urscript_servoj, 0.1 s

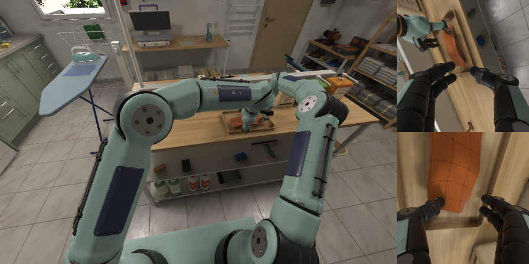R joints 26 46 9 58 -40 67 -37, 750 -523 942, 25 2 -97, 97 7 25, 79, tips 0 -52 177, 15 50 178, -15 50 178. L joints -45 54 20 75 -75 60 47, 568 -338 1088, 51 -26 -82, -76 31 -57, 30, tips 0 27 176, 15 -26 178, -15 -26 178. Torso joints 498. Camera 49 -13 1585, 68 -11 -72, -16 -99 0
servoj([0.4567, 0.8059, 0.1577, 1.0148, -0.7020, 1.1640, -0.6457]) # right
rq_move(122) # right
set_thumb([0.000, -0.052, 0.177]) # right
set_index([0.015, 0.050, 0.178]) # right
set_middle([-0.015, 0.050, 0.178]) # right
servoj([-0.7777, 0.9441, 0.3422, 1.3064, -1.3019, 1.0440, 0.8256]) # left
rq_move(205) # left
set_thumb([0.000, 0.027, 0.176]) # left
set_index([0.015, -0.026, 0.178]) # left
set_middle([-0.015, -0.026, 0.178]) # left
set_torso([0.498])

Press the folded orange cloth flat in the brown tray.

servoj([0.4620, 0.8029, 0.1601, 1.0302, -0.6971, 1.1449, -0.6385]) # right
rq_move(120) # right
set_index([0.015, 0.051, 0.178]) # right
set_middle([-0.015, 0.051, 0.178]) # right
servoj([-0.7778, 0.9450, 0.3423, 1.3043, -1.3014, 1.0453, 0.8235]) # left
